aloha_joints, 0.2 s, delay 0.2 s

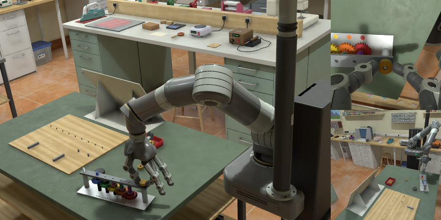R joints -93 46 -73 119 35 69 138, 436 268 109, 0 1 -100, -97 -25 0, 21, tips 0 -24 175, 30 97 176, 0 20 177, -30 94 176. Torso joints 781. Base. Camera -591 1182 1042, 63 -65 -43, -74 -66 -8
[-1.616, 0.800, -1.278, 2.069, 0.603, 1.209, 2.406, 0.14, 0.000, -0.024, 0.175, 0.030, 0.097, 0.176, 0.000, 0.020, 0.177, -0.030, 0.094, 0.176, 0.781, 0.000, 0.000, 0.000]

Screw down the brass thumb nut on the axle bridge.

[-1.649, 0.891, -1.349, 2.064, 0.647, 1.300, 2.683, 0.04, 0.000, -0.011, 0.170, 0.030, 0.097, 0.176, 0.000, 0.001, 0.170, -0.030, 0.094, 0.176, 0.781, 0.000, 0.000, 0.001]
